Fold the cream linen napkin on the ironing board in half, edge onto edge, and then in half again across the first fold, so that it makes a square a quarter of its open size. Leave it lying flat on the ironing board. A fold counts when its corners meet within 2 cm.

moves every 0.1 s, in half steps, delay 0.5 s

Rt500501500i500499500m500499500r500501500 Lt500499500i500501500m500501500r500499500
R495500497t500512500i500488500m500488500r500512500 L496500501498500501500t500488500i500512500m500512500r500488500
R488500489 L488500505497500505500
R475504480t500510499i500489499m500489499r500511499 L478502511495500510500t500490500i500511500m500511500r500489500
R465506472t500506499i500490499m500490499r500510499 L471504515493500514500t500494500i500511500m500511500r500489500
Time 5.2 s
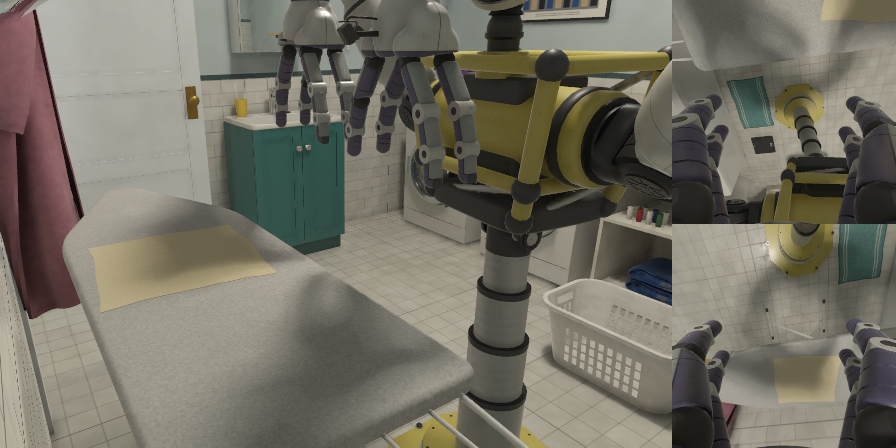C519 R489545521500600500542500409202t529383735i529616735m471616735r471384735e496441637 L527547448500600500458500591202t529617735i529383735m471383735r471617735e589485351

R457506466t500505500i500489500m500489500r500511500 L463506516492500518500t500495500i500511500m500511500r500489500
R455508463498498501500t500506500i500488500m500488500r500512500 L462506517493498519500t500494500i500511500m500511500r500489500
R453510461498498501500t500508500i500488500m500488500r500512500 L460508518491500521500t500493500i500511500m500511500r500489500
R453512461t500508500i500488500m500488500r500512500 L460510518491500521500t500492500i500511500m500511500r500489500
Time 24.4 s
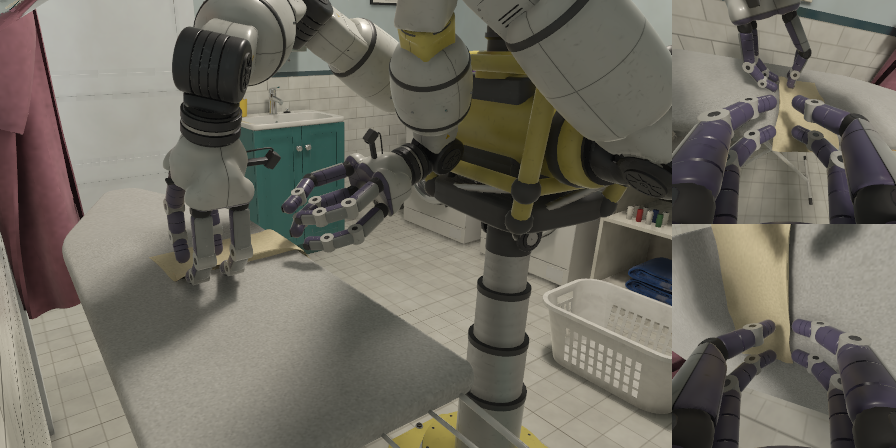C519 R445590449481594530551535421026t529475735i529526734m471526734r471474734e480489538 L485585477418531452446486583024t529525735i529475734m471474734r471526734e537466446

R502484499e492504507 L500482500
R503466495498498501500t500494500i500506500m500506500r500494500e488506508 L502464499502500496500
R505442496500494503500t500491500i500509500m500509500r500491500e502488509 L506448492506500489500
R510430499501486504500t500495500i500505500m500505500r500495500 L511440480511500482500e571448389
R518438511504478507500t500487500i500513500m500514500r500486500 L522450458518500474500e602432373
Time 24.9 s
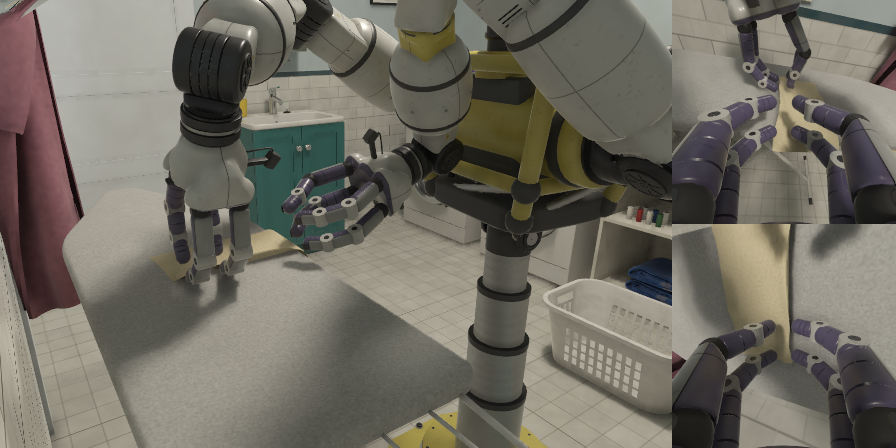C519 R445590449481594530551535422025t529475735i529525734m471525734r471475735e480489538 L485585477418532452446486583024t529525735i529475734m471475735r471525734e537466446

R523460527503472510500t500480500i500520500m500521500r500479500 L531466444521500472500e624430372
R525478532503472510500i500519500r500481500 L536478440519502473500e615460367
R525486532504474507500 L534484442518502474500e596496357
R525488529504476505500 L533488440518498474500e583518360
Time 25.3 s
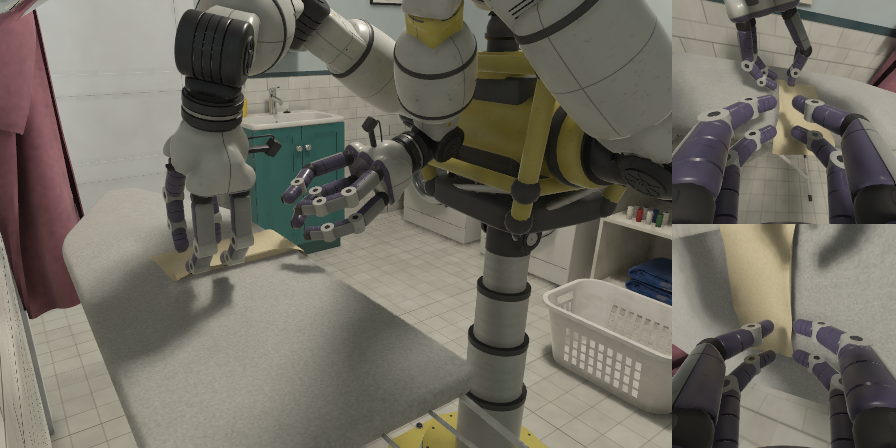C519 R445581449479594528553535423037t529468735i529531734m471531734r471469735e481486541 L486577476420537453445487583024t529525735i529475734m471475735r471525734e546458432

R525490532504478505500 L534490439516498476500e584528367
R526488533502478506500 L536488437516498476500e586536373
R527490532502476506500 L536488432516498476500e587542383
R524494534505476506500 L538488428516498476500e591552388
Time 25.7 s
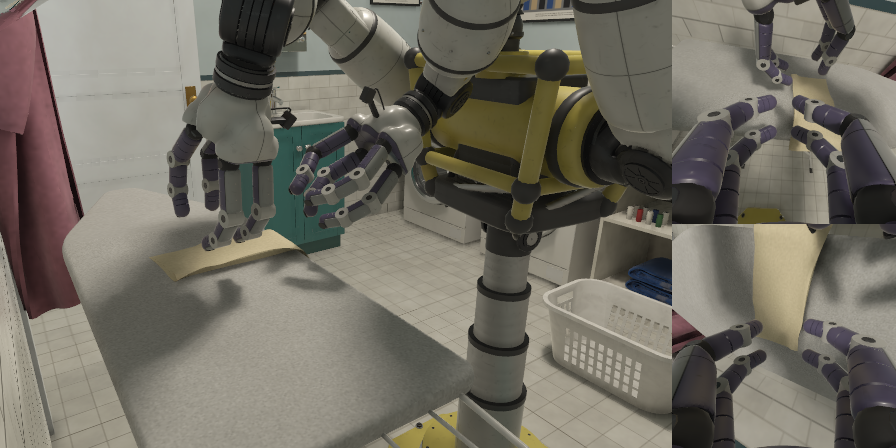C519 R450573454465591524565541436076t529449735i529550735m471550734r471450735e482474551 L493571465429558460443487581024t529525735i529475734m471475734r471525734e570449403

R526494536505474506500 L541490425513498475500e588558397
R531496536505472506500 L544490420513498475500e590564409
R531496542504472507500 L546488416515496474500e591568416
R532500541504472507500 L549488413515496474500e586568428
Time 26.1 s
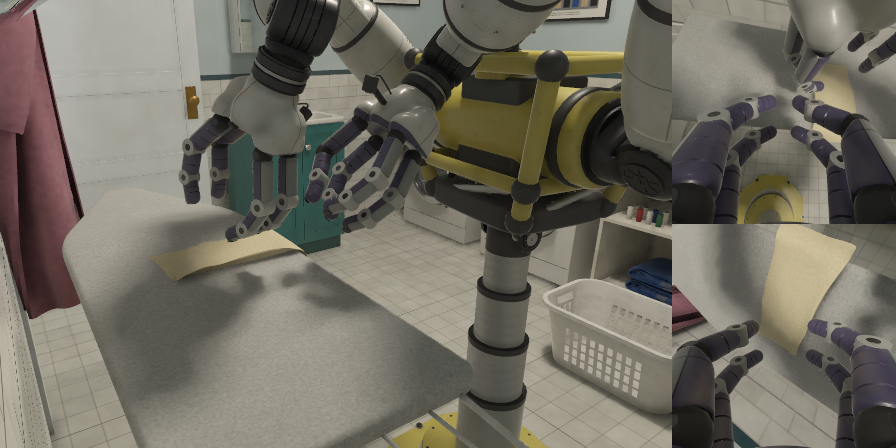C519 R454571460457588518572546448079t529448735i529552735m471552734r471448735e483467558 L501569453440573467441488580024t529525735i529475734m471475734r471525734e584454381

R534502542504470507500 L549490413513496473500e580568439
R536506545505470509500 L549494413512496474500e570564453
R536512548505470509500 L549494413509496477500e562558462
R539514548504470507500 L551494409506496476500e558554469
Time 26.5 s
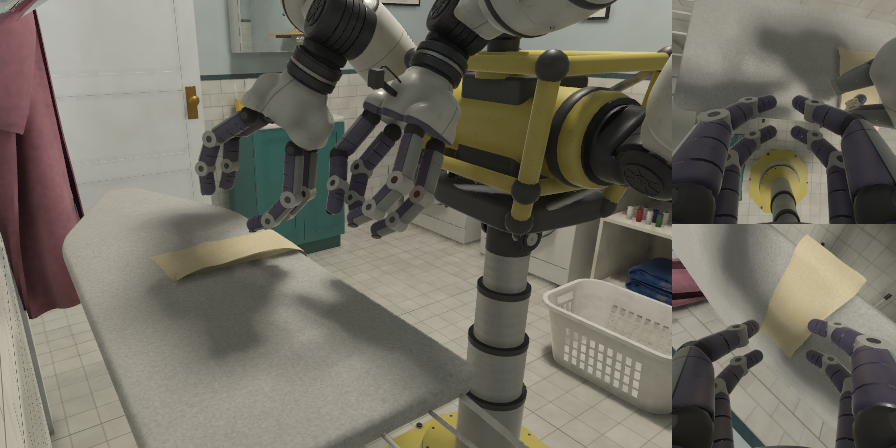C519 R460569468446584508578553468079t529448735i529552735m471552734r471448735e484458572 L512567436456587479440489579024t529525735i529475734m471475734r471525734e612472352

R540518550505470506500 L552496410506498476500e553552476
R539522548505470509500 L547498417506498479500e547546481
R535526544505470509500 L542498427504496483500e535534488
R531532542505470509500 L532500446500496487500
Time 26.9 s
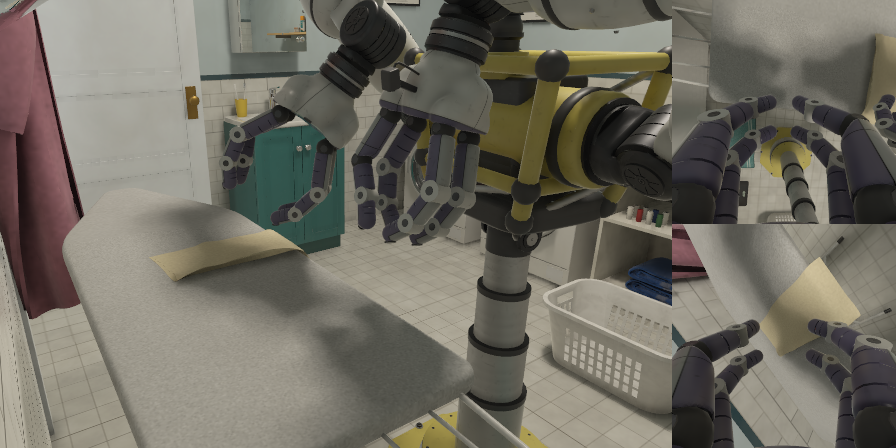C519 R467570476439579497579560486079t529448735i529552735m471552734r471448735e485453580 L522566420470595490438489578024t529525735i529475734m471475734r471525734e627486341

R523538536504470507500 L520500465497498490500
R517550525504470507500 L508500482
R508562512505472506500
R501576504505476506500e467536473
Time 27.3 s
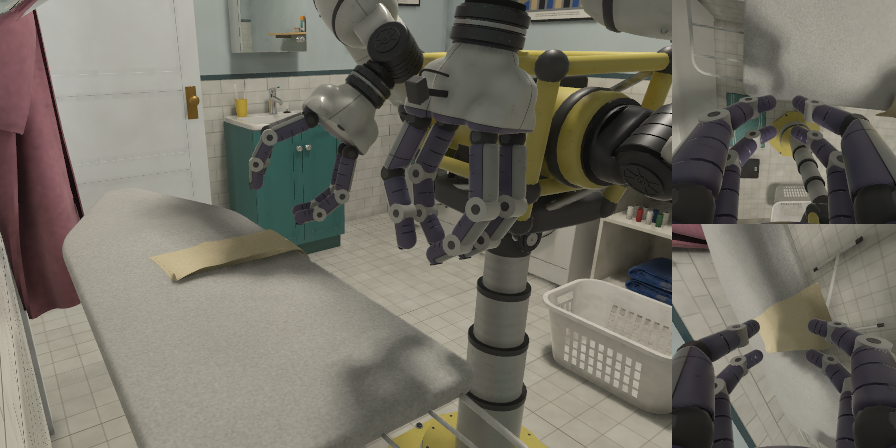C519 R475573486435574482574567507079t529448735i529552735m471552734r471448735e486449591 L534565401484599499437490577024t529525735i529475734m471475734r471525734e642500334

R496576501504482505500e469536464
R497560500501488502500e475534468
R497538500500494500500e483524480 L500500500
R500516500
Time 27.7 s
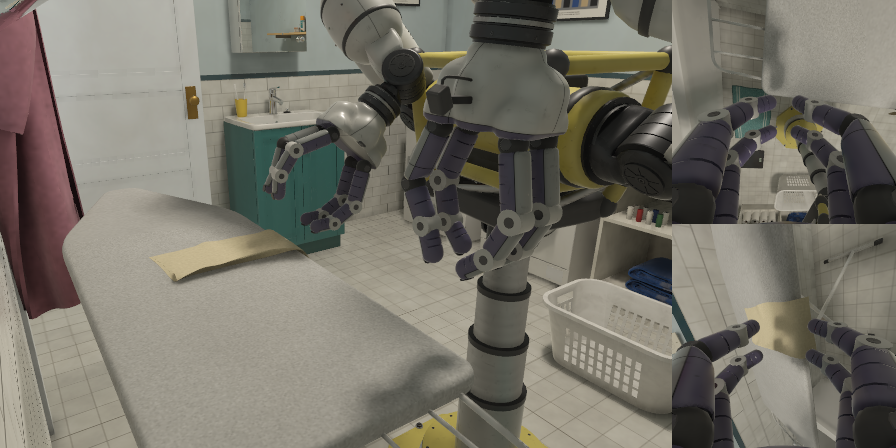C519 R481583493435569466563573527079t529448735i529552735m471553734r471448735e481452595 L539564393489599501436492576024t529525735i529475734m471475734r471525734e647506333

R500504500
hold
hold
R489502491
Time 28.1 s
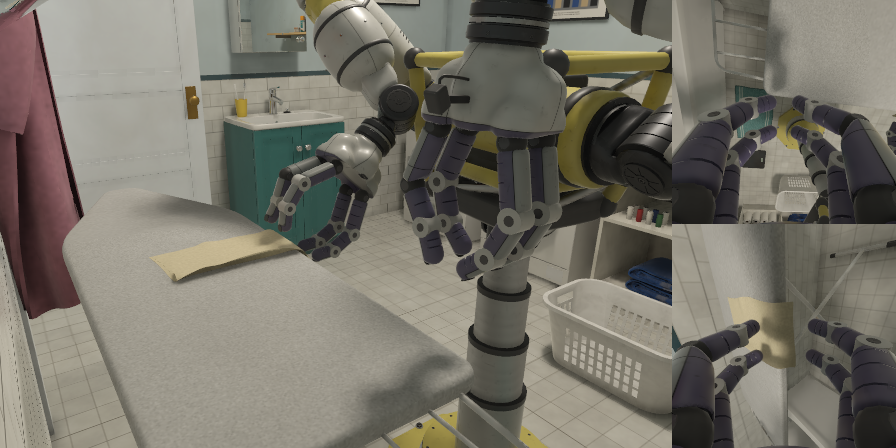C519 R481598493438567459556574536079t529448735i529552735m471553734r471448735e476459588 L539565393490600499436494576024t529525735i529475734m471475734r471525734e646505333

R480502480
R469502474e497506497
R465500472501500502500
R464498473
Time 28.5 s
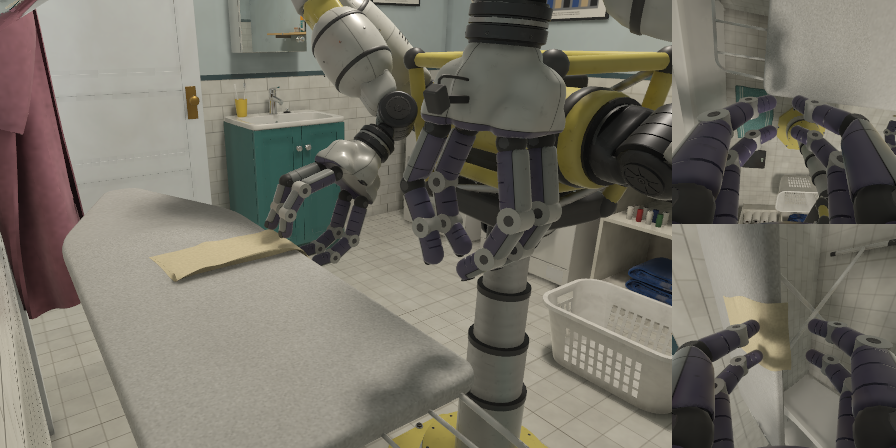C519 R481599493438567459556574536079t529448735i529552735m471553734r471448735e475460588 L539565393490600499436494576024t529525735i529475734m471475734r471525734e646504333

R467500481
R475500487499500498500
R488498492e498500504
R500492500e507492502
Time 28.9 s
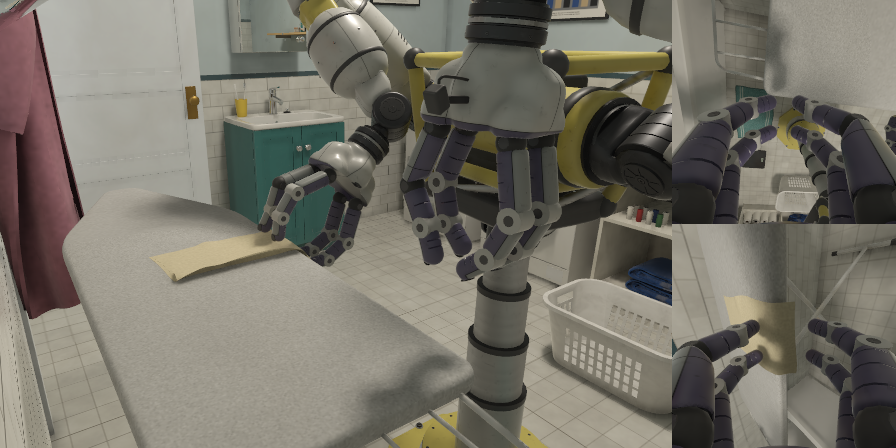C519 R476599488438567460556574537079t529448735i529552735m471553734r471448735e474461587 L539565393490600499436495576024t529525735i529475734m471475734r471525734e646504333

R511488506t500505500i500494500m500494500r500506500e508492503
R516488510i500490500m500489500r500510500e510492505
R516490510t500511500i500488500m500488500r500512500
R513490510t500501500i500499500m500499500r500501500
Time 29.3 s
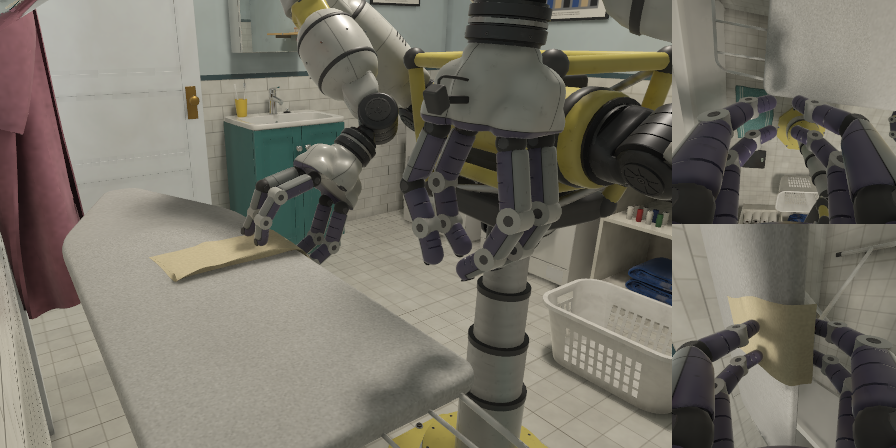C519 R469599484438568460557574537079t529448735i529552735m471553734r471448735e473462589 L539565393490600499436495576024t529525735i529475734m471475734r471525734e646504333

R512488508t500508498i500489497m500489497r500509497
R511490506t500510497i500485496m500485496r500513496
R510494505t500511498i500485497r500514497
R507494505t500501501i500500502m500500502r500499502
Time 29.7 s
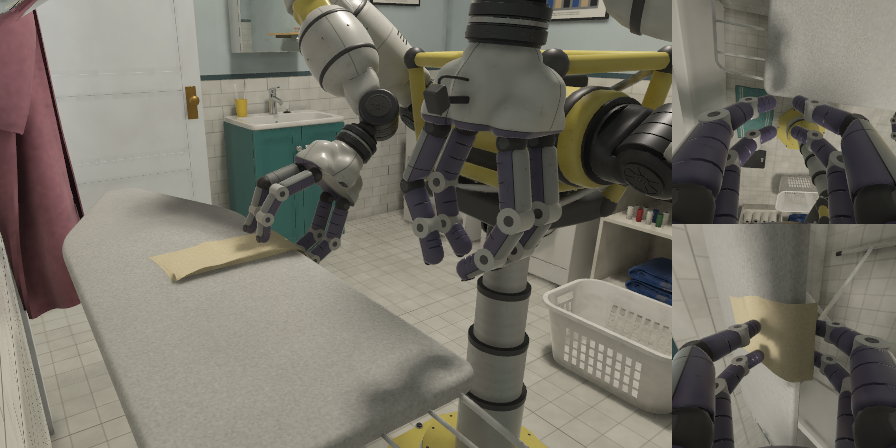C519 R472597485438567460557574537070t529452735i529548735m471547735r471454735e474460590 L539565393490600499436495576024t529525735i529475734m471475734r471525734e646504333

R507492505t500507502i500494503m500494503r500505503
R505494503t500508502i500493503m500494503r500506503
R505494503t500510501i500489501m500489501r500510501
R505494503t500504500i500496499m500497499r500503499e511490501
